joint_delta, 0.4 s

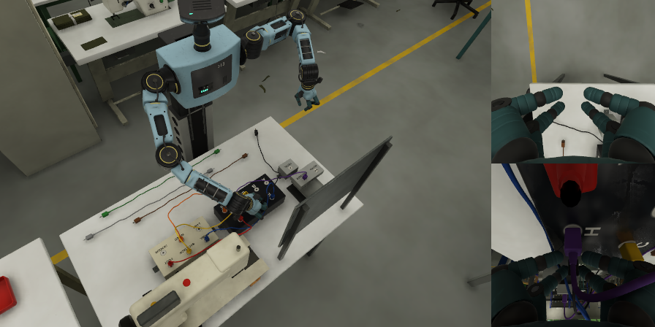R joints 63 25 -84 55 110 -57 -166, 564 -71 89, 0 60 -80, -100 0 0, 20, tips 19 -19 109, 19 18 108, -19 14 130, -19 -13 130. L joints 83 100 -92 134 -105 89 35, 319 408 228, 1 19 -98, 100 0 1, 24, tips 19 20 109, 19 -20 109, -19 -21 131, -19 21 131. Torso joints 796. Base. Camera 954 -541 1306, -41 38 -83, 61 79 6

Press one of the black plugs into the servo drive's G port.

R498501502494501497493501i500500501m500484493r500516493 L500499500499500501500499i500500500m500500500r500501500 B500500500
